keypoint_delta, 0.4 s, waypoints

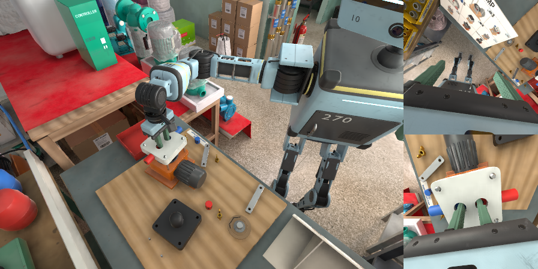R -162 586 504, 0 100 0, -56 0 -83, 28. L 414 293 242, 0 100 0, -96 0 28, 110. Base. Camera 772, -3 74 67, 100 3 0

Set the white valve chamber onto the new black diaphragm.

R501542500484500477515500523 L500500500 B500500500
